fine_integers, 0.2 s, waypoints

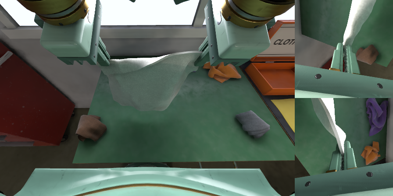R 383 -125 1117, 38 -1 -93, 93 -1 38, 3. L 382 103 1119, 37 0 -93, -93 1 -37, 5. Base. Head 0 57. Camera 169 0 1280, 54 0 -84, 0 -100 0
38303,-12462,111729,20156,19970,3828,329,38243,10256,111923,-20061,20229,-3895,544,0,0,0,9,9990

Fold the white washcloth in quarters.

38286,-12464,111767,20139,19965,3849,0,38246,10255,111925,-20059,20228,-3898,749,21,-18,-3,37,9974
